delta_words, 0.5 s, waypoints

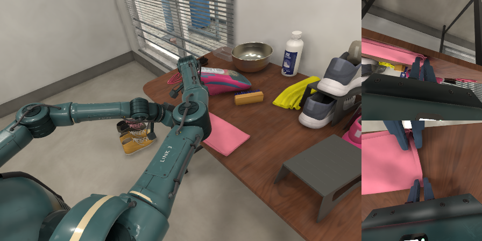R -14 563 693, 9 99 6, -69 2 72, 11. L -82 561 633, 60 69 41, -61 6 79, 11. Camera 579, -11 66 74, 99 16 0

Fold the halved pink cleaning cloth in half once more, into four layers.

R right 3 down 5 near 4 tipnear 1 close 11 L right 2 down 6 near 4 tipaway 0 close 4
